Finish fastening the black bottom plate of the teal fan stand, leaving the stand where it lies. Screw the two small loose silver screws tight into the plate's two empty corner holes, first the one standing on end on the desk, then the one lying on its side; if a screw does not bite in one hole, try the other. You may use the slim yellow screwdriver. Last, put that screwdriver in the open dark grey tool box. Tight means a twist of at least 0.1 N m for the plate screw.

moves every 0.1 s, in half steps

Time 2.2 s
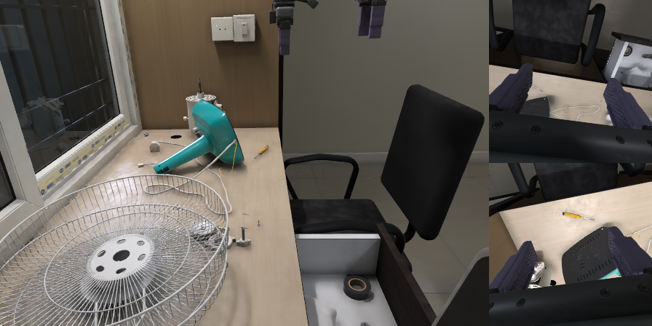C523 R531526537500600500494500400094e610477580 L581512489500600500494500400094e666477464

hold
B500504500
B500514500
B500527500
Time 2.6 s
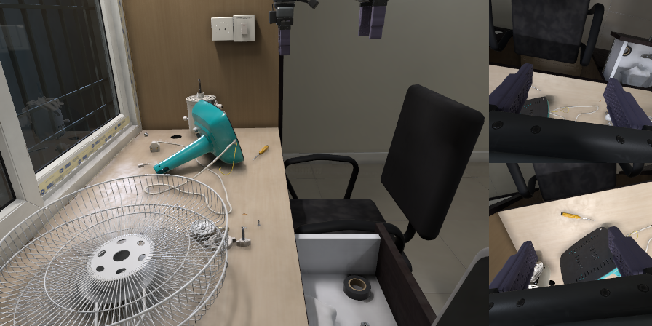C523 R531526535500600500494500400094e610477578 L581512487500600500494500400094e665477461

B500540501
B499550501
B499556500
B499560500
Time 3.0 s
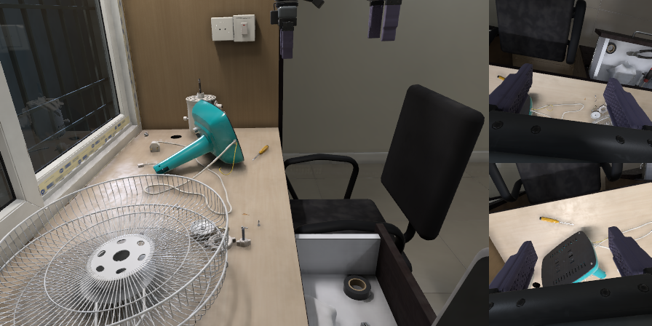C523 R530526514500600500495500400094e609477557 L580512466500600500494500400094e665477440

B500560501
B500557501
B500551500
B499543500
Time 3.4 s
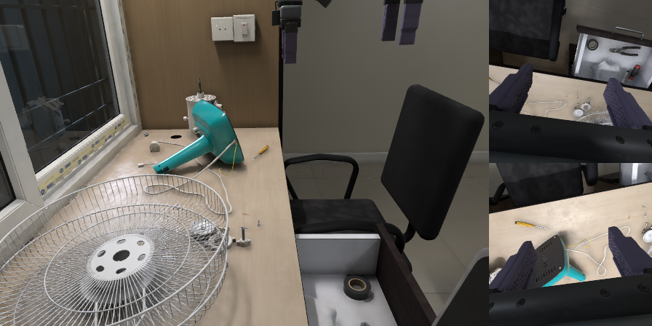C523 R528526485500600500495500400094e608477532 L578512438500600500494500400094e663477415

B499531500
B500518500
hold
hold
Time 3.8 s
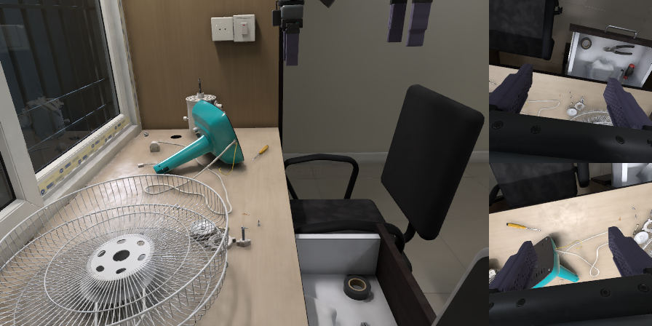C523 R528526479500600500495500400094e607477522 L578512431500600500494500400094e663477406

hold
hold
hold
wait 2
R500504500 L500504500
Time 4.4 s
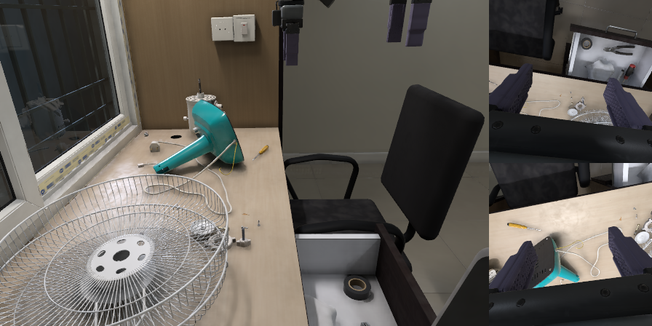C523 R528526479500600500495500400094e607477523 L578512431500600500494500400094e663477406

R500512500e500512500 L500512500e500512500
R500522500e500524500 L500522500e500524500
R500530500e500534500 L500530500e500534500
R500538500e500538500 L500538500e500538500
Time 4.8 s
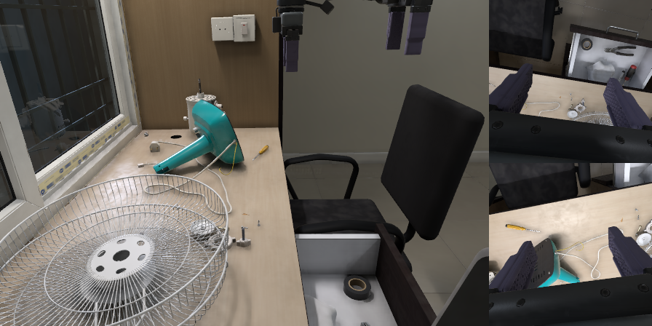C523 R528530479500600500495500400094e607481523 L578517431500600500494500400094e663481406

R500548500e500542500 L500548500e502540501
R500552500e500542500 L500552500e503540499
R500546500e500540500 L500546500e503540499
R500540500e500540500 L500540500e500540500
